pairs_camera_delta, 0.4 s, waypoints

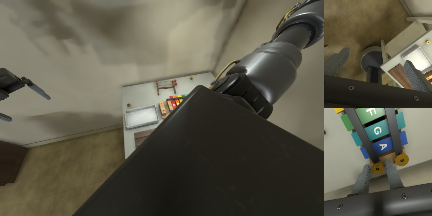R 482 -99 786, 0 54 84, -10 -84 53, 31. L -473 -5 379, 0 54 84, 66 -63 41, 110. Base. Head -49 57. Camera 689, 0 -54 -84

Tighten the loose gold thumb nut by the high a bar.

R: position x=+0 y=+1 z=+0 rotation rx=+0.0 ry=-9.7 rz=-15.2 | L: position x=+0 y=-1 z=+0 | base forward=+0 left=+0 turn_left=+0.0 | head pan=+0.1 tilt=+0.0
